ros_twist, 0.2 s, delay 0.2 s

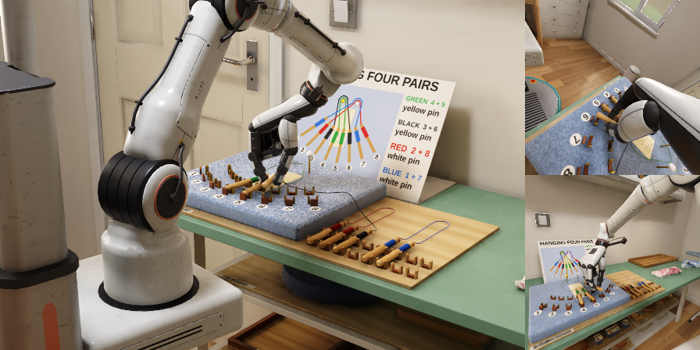R 522 228 98, -10 -6 -99, -50 86 0, 0, tips 22 54 176, 22 83 178, 10 64 88, -15 61 79, -31 60 72. Camera -602 -1124 713, 60 73 -33, 78 -63 0

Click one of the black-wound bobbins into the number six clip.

twist: {linear: {x: 0.004, y: -0.004, z: -0.017}, angular: {x: 0.06, y: -0.11, z: 0.02}}
gripper: {position: 0.000}
thumb: {thumb_x: 0.000, thumb_y: 0.000, thumb_z: 0.000}
index: {index_x: 0.000, index_y: 0.000, index_z: 0.000}
middle: {middle_x: 0.000, middle_y: 0.000, middle_z: 0.000}
ring: {ring_x: 0.000, ring_y: 0.000, ring_z: 0.000}
little: {little_x: 0.000, little_y: 0.000, little_z: 0.000}
